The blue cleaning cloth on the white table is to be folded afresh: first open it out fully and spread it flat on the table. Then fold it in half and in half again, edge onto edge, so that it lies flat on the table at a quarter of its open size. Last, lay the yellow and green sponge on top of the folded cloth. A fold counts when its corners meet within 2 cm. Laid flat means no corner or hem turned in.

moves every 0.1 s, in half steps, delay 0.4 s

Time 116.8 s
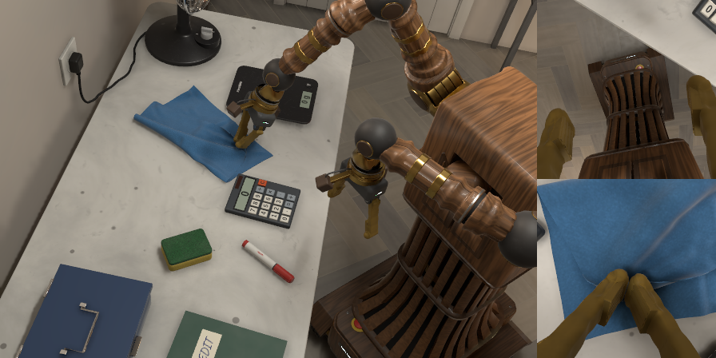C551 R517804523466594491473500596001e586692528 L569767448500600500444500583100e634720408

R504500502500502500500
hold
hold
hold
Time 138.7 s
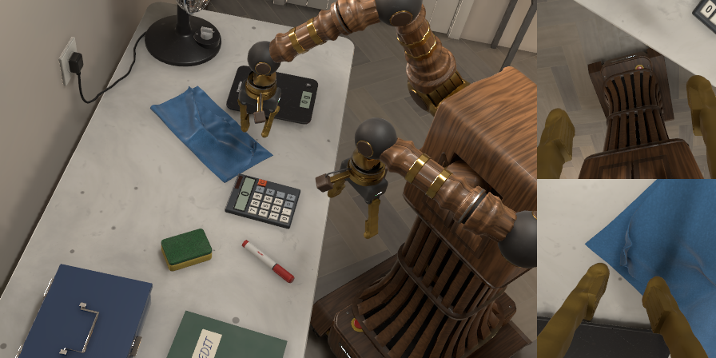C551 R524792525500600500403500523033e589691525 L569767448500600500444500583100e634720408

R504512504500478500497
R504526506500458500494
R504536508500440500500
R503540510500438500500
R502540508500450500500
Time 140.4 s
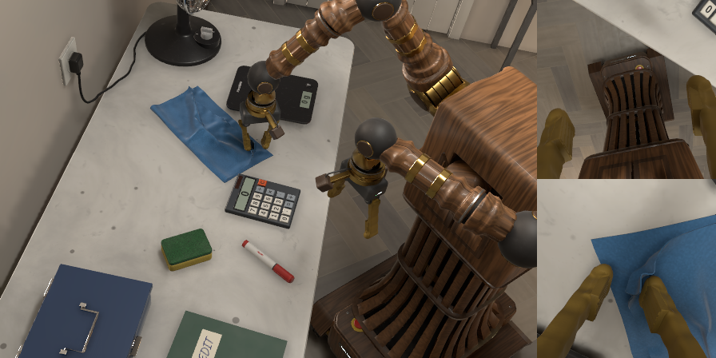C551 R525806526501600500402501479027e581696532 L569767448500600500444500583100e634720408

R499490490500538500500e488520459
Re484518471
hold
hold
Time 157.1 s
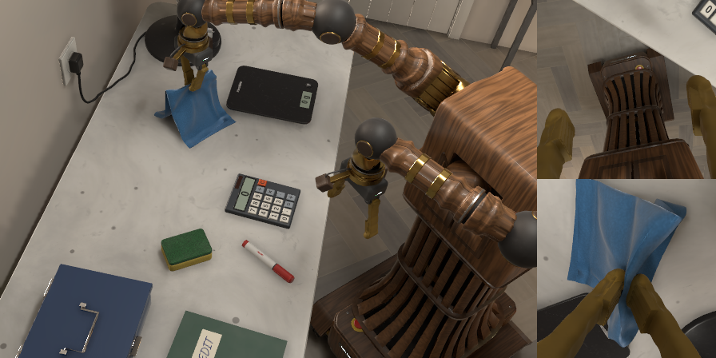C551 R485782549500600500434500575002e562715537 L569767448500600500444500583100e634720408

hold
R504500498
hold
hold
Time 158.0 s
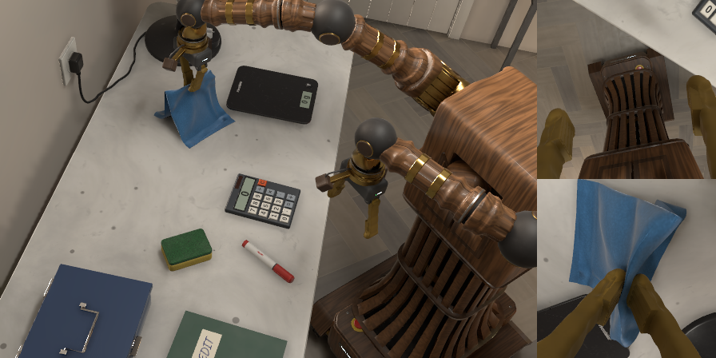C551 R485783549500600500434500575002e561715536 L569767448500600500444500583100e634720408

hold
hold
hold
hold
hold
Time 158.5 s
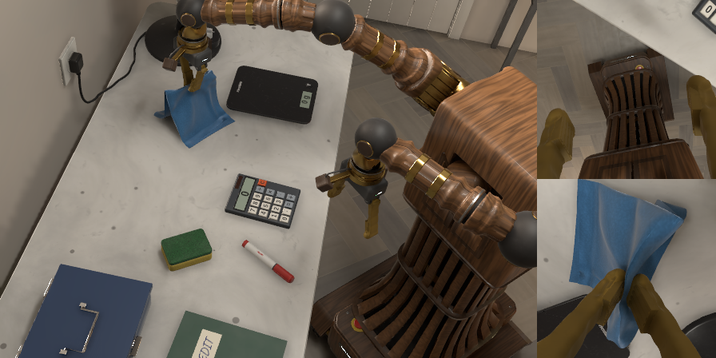C551 R485783549500600500434500575002e561715537 L569767448500600500444500583100e634720408

hold
hold
hold
R506498502
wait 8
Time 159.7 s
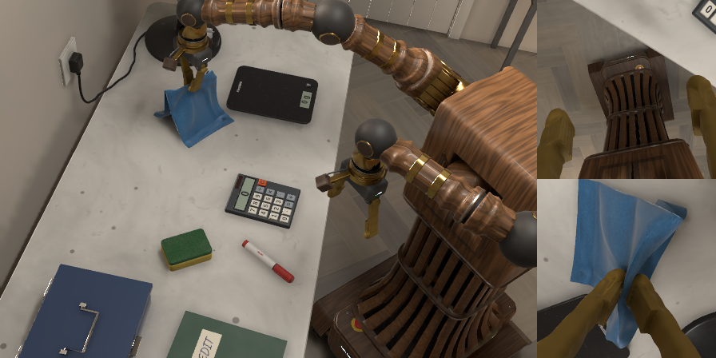C551 R485783549500600500434500575002e561715537 L569767448500600500444500583100e634720408

hold
hold
hold
hold
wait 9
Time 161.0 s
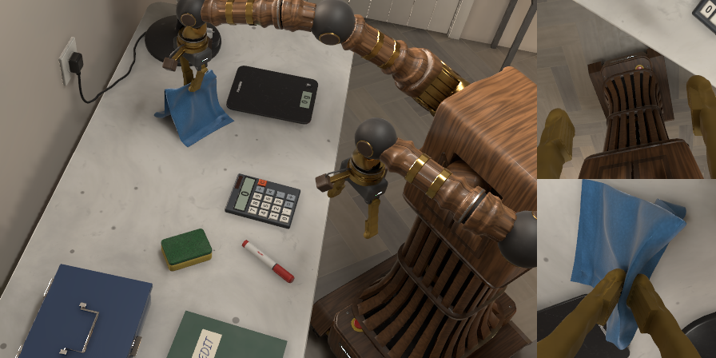C551 R485783549500600500434500575002e561715537 L569767448500600500444500583100e634720408

hold
hold
hold
hold
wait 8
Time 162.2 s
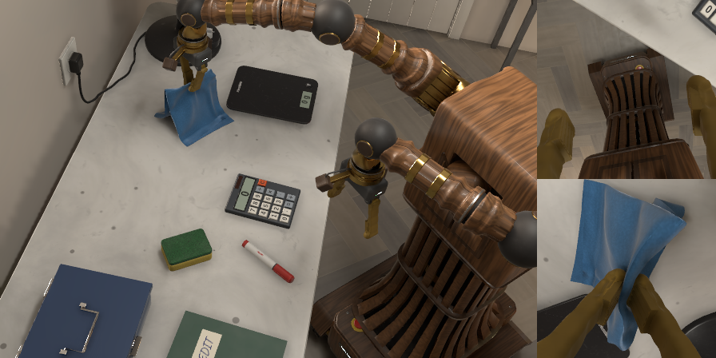C551 R485783549500600500434500575003e561715537 L569767448500600500444500583100e634720408

hold
hold
hold
hold
hold
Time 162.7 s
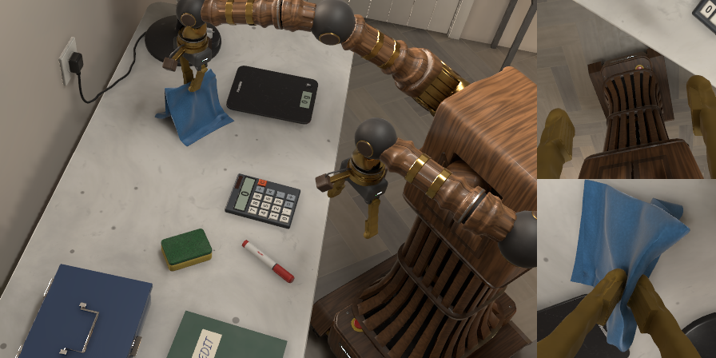C551 R485783549500600500434500575003e561715537 L569767448500600500444500583100e634720408

hold
hold
hold
R487478521500500504500
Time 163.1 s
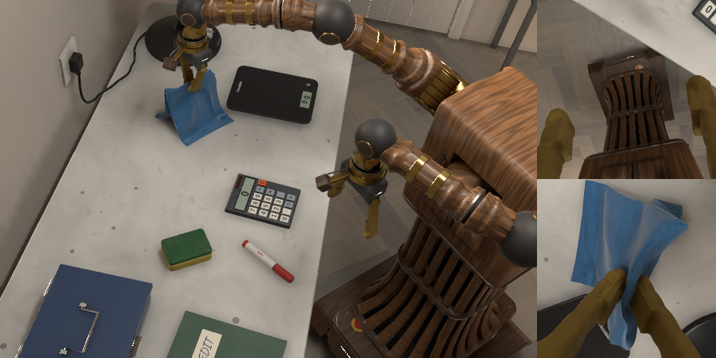C551 R485783549500600500434500575003e561715537 L569767448500600500444500583100e634720408

R470458538500500508500
R462452546501500512500
R472462539501500512500
R499476510502500504500
R523486483502500496500
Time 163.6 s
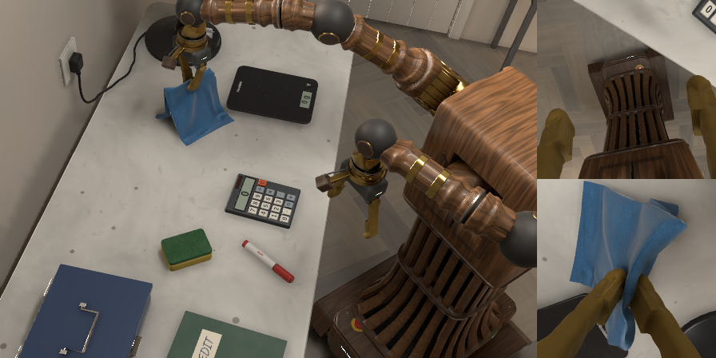C551 R483780551499600500434499575002e560717539 L569767448500600500444500583100e634720408

R544494456504500494500e503496448
R557498439506500496500
R565504431510500503500
R568510428512500509500
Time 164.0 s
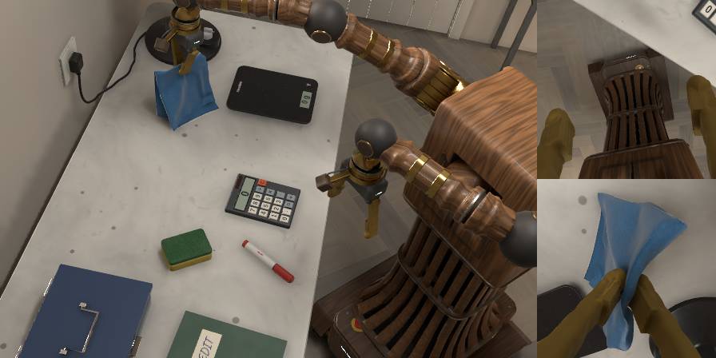C551 R479775554496600500434497575003e559719542 L569767448500600500444500583100e634720408

R570518426519500515500
R569524430521500517500
R551520449517500513500
hold
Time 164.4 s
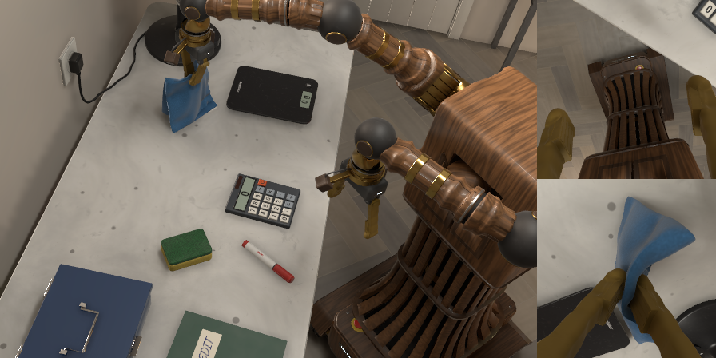C551 R488776544495600505434493575003e567709530 L569767448500600500444500583100e634720408

R514504493504500504500
hold
hold
hold
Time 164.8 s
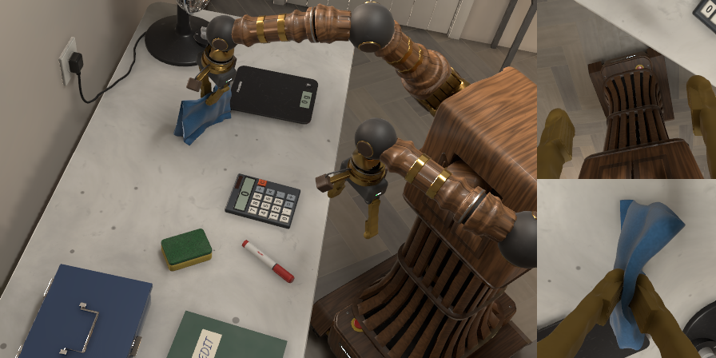C551 R496779534488598514435481574003e578702516 L570767447500600500444500583100e634720408

hold
hold
R504498502
R504498504
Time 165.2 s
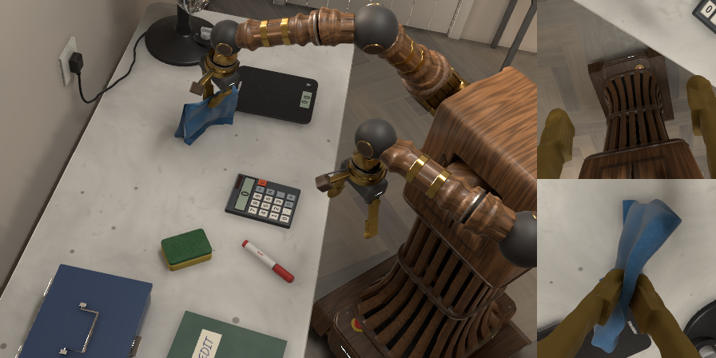C551 R497779534487598515435480574003e578702516 L569767448500600500444500583100e634720408

hold
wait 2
R504498502
hold
hold
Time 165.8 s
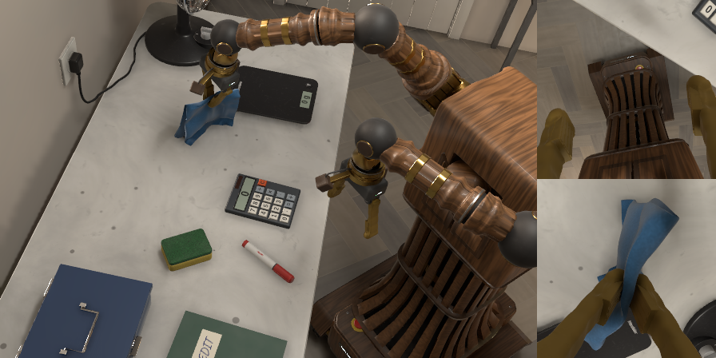C551 R497779534487598515435480574003e579702516 L569767448500600500444500583100e634720408

hold
hold
hold
R506478498
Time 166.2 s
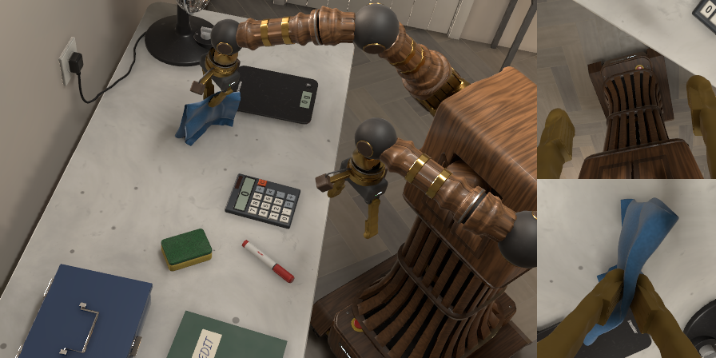C551 R497779534487598515435480574003e579702516 L569767448500600500444500583100e634720408

R508456498
R504436502502500502500
R497432510504500504500e486514495
R479440529506500506500e470524504
R462456546506500506500e453534516
R447474565506500506500e436546531
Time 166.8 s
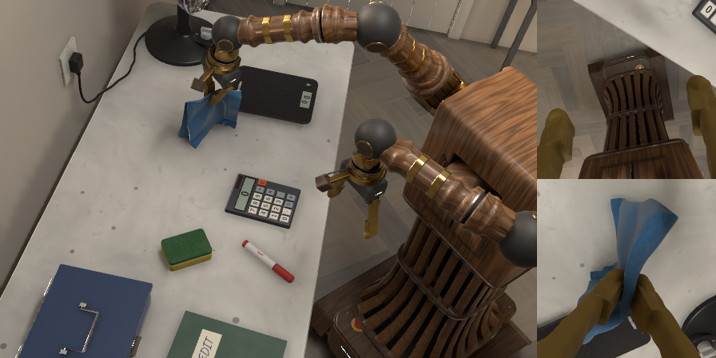C551 R497774534487598515435480573003e580700516 L569767448500600500444500583100e634720408

R438490577506500508500
R438498579508500508500
R442504575
R455506560
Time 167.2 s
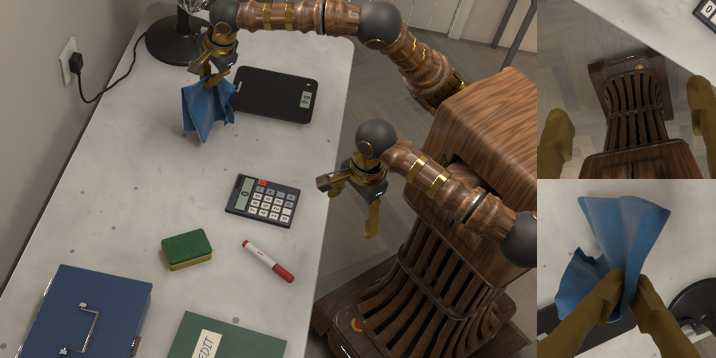C551 R492766540484597518436476573003e578701519 L569767448500600500444500583100e634720408

R468506546
R483504527502500504500
hold
hold
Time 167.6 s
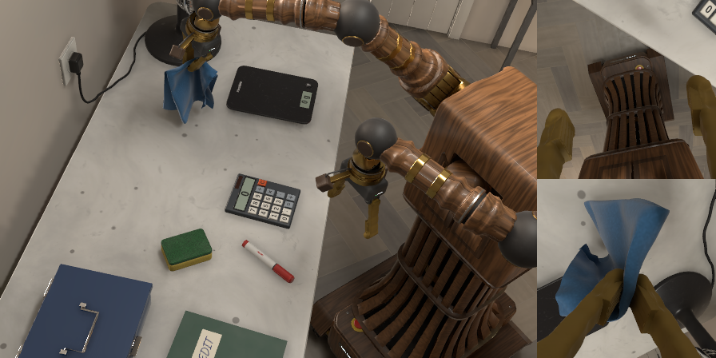C551 R482766551482596521437472572003e569707527 L569767448500600500444500583100e634720408

hold
hold
hold
hold
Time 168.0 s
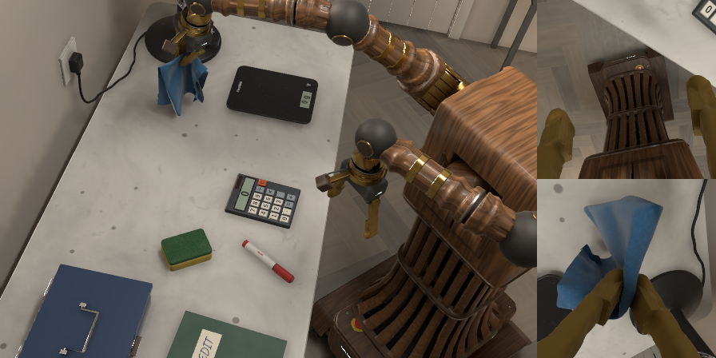C551 R479767555480596522437470572003e567709529 L569767448500600500444500583100e634720408

hold
hold
hold
hold
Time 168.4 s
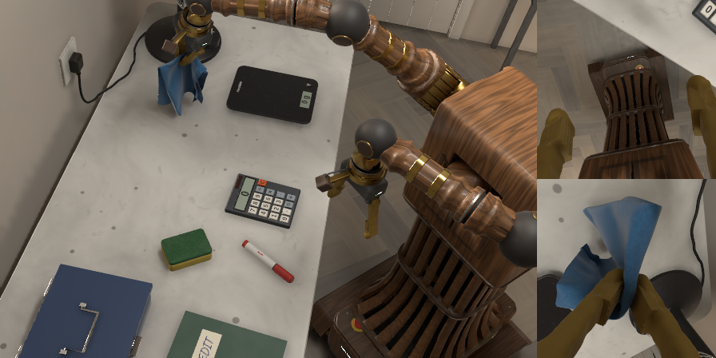C551 R479767555480595522437470572003e567709529 L569767448500600500444500583100e634720408

hold
hold
hold
hold
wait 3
